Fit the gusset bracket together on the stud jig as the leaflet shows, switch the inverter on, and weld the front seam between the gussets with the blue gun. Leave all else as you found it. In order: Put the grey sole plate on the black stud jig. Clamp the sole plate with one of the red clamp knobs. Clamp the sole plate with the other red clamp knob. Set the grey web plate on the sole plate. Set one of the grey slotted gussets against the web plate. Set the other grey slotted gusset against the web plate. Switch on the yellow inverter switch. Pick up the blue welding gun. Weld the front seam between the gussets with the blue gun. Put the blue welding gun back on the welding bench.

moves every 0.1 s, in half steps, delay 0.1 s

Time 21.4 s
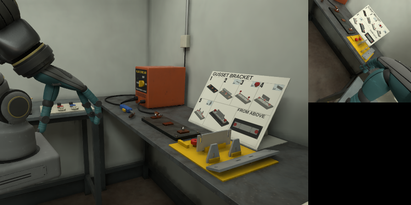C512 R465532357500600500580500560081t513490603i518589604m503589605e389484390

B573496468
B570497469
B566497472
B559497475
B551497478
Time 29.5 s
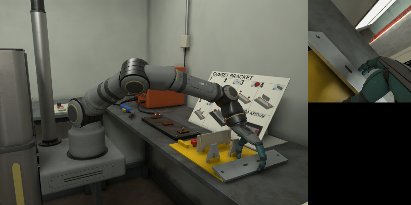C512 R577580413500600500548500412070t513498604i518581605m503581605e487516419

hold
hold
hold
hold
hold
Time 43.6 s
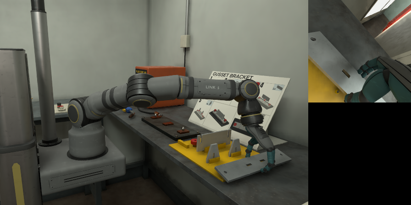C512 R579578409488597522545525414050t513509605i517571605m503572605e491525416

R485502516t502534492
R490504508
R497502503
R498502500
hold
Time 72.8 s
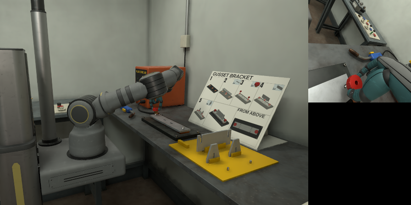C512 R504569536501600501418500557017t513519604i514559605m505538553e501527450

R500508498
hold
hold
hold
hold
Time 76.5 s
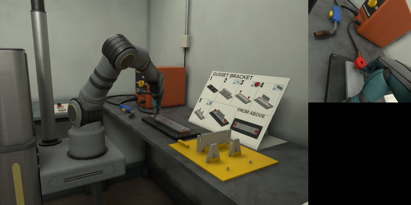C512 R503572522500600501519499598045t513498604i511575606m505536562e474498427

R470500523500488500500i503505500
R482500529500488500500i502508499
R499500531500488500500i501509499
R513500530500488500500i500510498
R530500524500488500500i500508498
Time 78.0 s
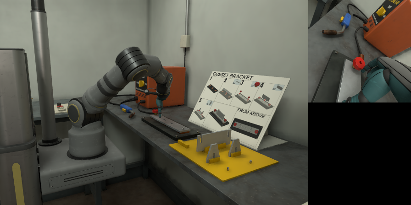C512 R508572523500600500497500600048t513498604i509581605m505536562e484507425

R459500501498488500500
R464500514498488500500i503502500
R474502522498488500500i503506500
R488502529500488500500i503508499
R503500534500488500500i502510499
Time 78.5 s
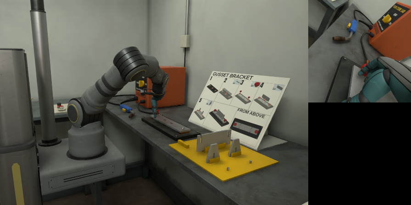C512 R501572524500600500489500599044t513498604i513573607m505536562e485507426

R523500532500490500500i501511498
R537500527500490500500i500510498
R547500516500492500500i498508498
R550500503500492500500i496503499
R545500490500492500500i495498500
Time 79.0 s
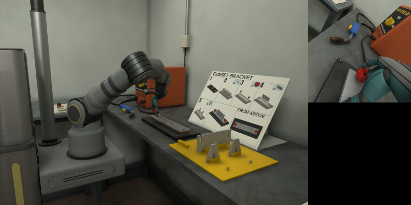C512 R506572529500600500481500598052t513498604i518589604m505536562e490512431

R537500480502490500500i496493501
R522500471502490500500i497490502
R507498468500490500500i497489503
R489498470500490500500i499489503
R476498475498490500500i501490503
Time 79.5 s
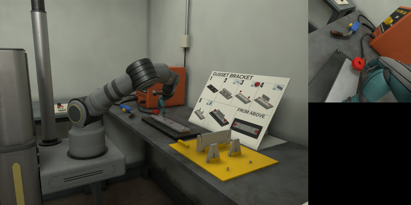C512 R511572525500600500475500597050t513498604i509585604m505536562e492515428

R466502483500488500500i503492502
R459502492500488500500i503497501
R460502507500488500500i503501500
R469502517498488500500i503505499
R483500526498488500500i502507499
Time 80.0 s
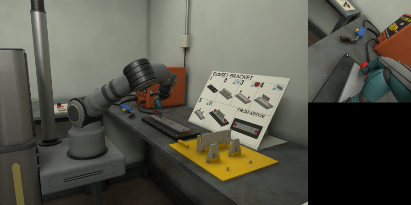C512 R505573523500600501468499595044t513498604i513573607m505536562e491515426

R499500531500488500500i501508499
R516502533500490500500i500508499
R527502531500490500500i499508499
R540502524500492500500
R548502514500492500500i497502499
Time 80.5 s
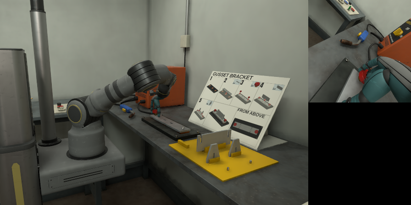C512 R505573529500600500460500592050t513498604i517585605m505536562e495518433

R547502500500492500500i496497500
R542502487500492500500i496492501
R529500475500492500500i496489502
R516500468500490500500i498488503
R497500466500490498500i500489503
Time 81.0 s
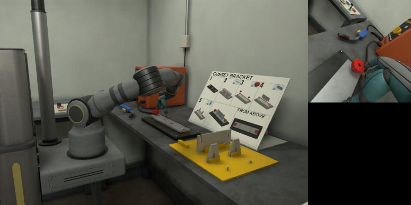C512 R513573529499600500454500589051t513498604i510587603m505536562e497522434

R483502467500488498500i503490503
R468502474500488500500
R462502484498486500500
R465500498498488500500i503502500
R470500511500488500500i503505499
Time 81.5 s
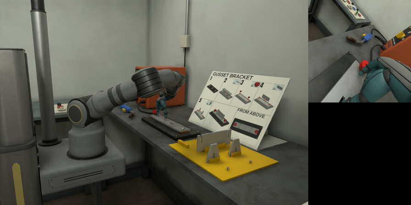C512 R509573523500600500448500585044t513498604i512573607m505536562e496522430

R480498523500490500500i502506499
R490500531500490500500i501508499
R508498535500490500500i499507499
R520500537500490500500i499508499
R522500528i497507498
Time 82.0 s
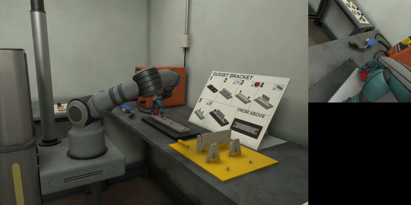C512 R506573528500600500441500581048t513498604i517580606m505536562e498523436

Ri495502499
hold
Ri497495501
Ri497493501
Ri497492502
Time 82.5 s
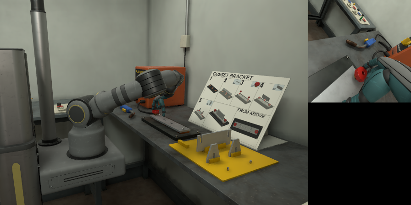C512 R508573531500600500439500579051t513498604i514587604m505536563e499524439

R517500502500498500500i497491502
R530500508500496500500i498491502
R542500505500494500500i499489502
R542500497500492500500i500488503
R533500484500492500500i501488503
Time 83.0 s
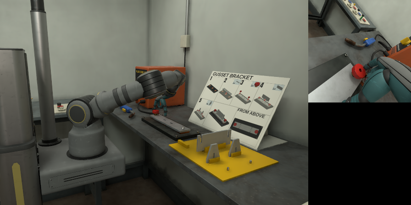C512 R512573532500600500437500578050t513498604i510584604m505536562e500526442

R521502475500490500500
R507502468500490500500
R494500462500490500500i503495501
R480500465500488498500i503498500
R469500472500488498500i503502499
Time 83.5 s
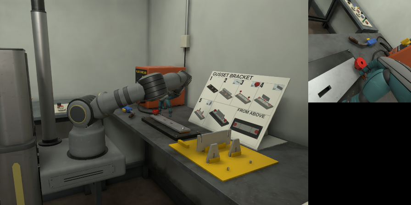C512 R515573527499600500432499574044t513498604i511573607m505536562e500527439

R466500487500488500500i502505499
R467500501500490500500i501508499
R474500514498490500500i501509499
R483500524498490500500i500508499
R497500533500490500500i499508499
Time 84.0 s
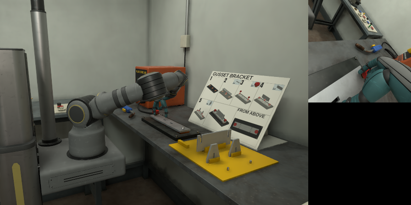C512 R509573526500600500427500568046t513498604i515576606m505536563e500526439

R509502539500490500500i499508498
R523502538500492500500
R534502535500492500500
R540502524500492500500i497498500
R541502511500492500500i496495502
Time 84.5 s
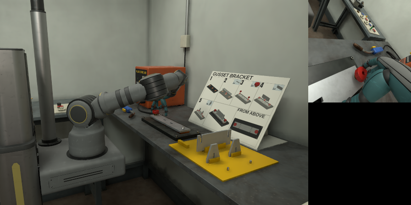C512 R511573533500600500421500562052t513498604i516589603m505536563e502529449

R536500494500492500500i496492502
R529500483500492500500i497489503
R526500488i499488503
R525502503i502489503
R501502522i503491502
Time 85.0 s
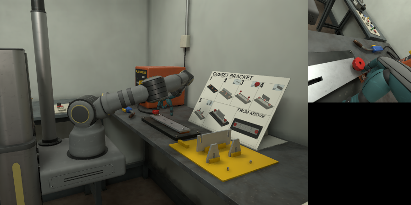C512 R517573533499600500418500558048t513498604i509582605m505536563e502531453

R470500539i502498500
R441496531i501503499
R431494513
R439494493i501503500
R454494486
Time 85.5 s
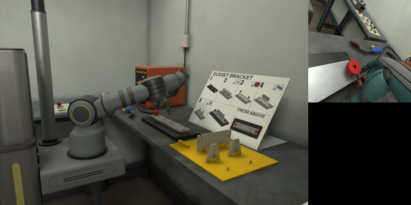C512 R509573538500600500418500557047t513498604i512579605m505536563e501529453

R473494488
hold
R497498497500498500500
hold
hold
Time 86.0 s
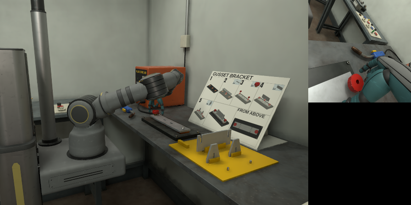C512 R505572536500600500418500557048t513498604i513580606m505536563e501528450

Rt500502500
R500500498t500506500i500496500
R498500498
Rt500505500i500496500
Rt500505500i500497500
Ri500497500
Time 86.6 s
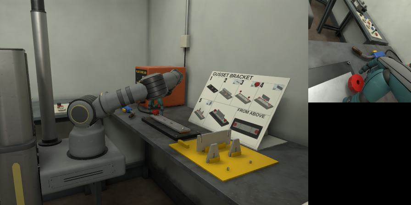C512 R504573536500600500418500557040t513504604i513576606m505536563e501528450

Rt500504500i500496500
Rt500504500
Ri500496500
Rt500504500i500496500
Rt500504500i500496500
Rt500504500i500496500
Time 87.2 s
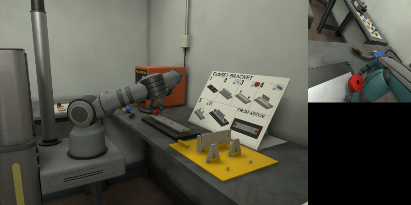C512 R504573536500600500418500557028t513512604i513569606m505536563e501528450

Rt500504500i500495500
Rt500504500i500495500
Rt500504500i500495500
Rt500504500i500494500
Rt499504500i499494500
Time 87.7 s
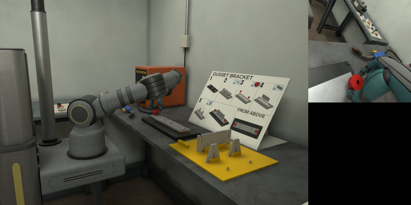C512 R504573536500600500418500557020t513517604i513562606m505536562e501528450

Rt499504500i499499499
Rt500508499i501490498m500500499
Rt501520494i503478493m500500497
Rt503530489i505468487
Rt503530488i505468486m500500497
Rt503530488i506468486m500500497
Ri505468486
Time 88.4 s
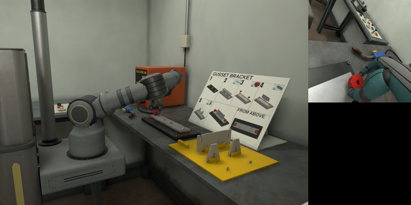C512 R504573536500600500418500557015t513520604i513559605m505536559e501528450

Rm500500497
hold
R502498500500502500500
R502498500500518500500m500500498
R500498500500540500500
R500500498500558500500
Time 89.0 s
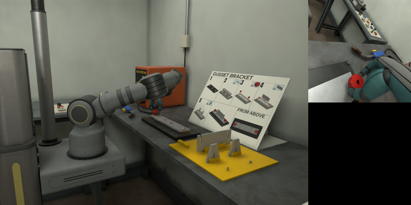C512 R504573536500600499423500563015t513520604i512559605m505537554e501527448

R500500498502568500500t502530488m500501498
R500500498502570500500
R500498498502570500500
R502498500500568502500
R502498500500568502500
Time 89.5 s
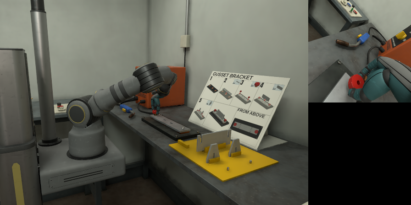C512 R504573536500600500462500593016t512520604i512559605m505537553e495516438

R502498500500568500500
R502498500500568500500
R502498500500568500500
R502498500500568500500
R502500498500568500500
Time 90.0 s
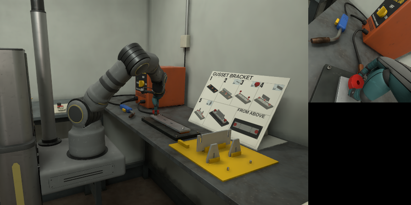C512 R504573536500600500511500599016t512520604i513559605m505537553e482500439

R502500498500568500500
R502500498500570500500
R502500498500570500500
R502500498500570498500e409468561
R502500498500568500500
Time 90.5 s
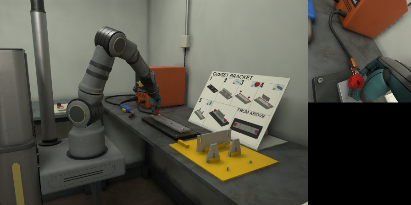C512 R504573536500600500557500582015t512520604i513559605m505537553e460488452

R502498498500568500500e466494532
R502498498500570500500
R502498498500570498500e514506517
R502500498500570498500
R502500498500570498500e549518518
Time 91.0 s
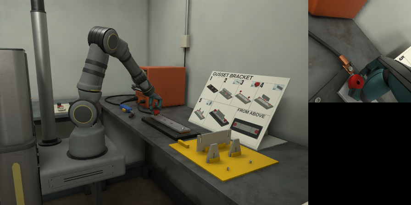C512 R504573537500600500589500545015t512520604i513559605m505537553e458488457

R502500498500570500500t505530488e558524522
R502500498500570500500e567532524
R502500498500568500500e575542526
R500500498498568500500e588556528
R502498500498568500500e603574529
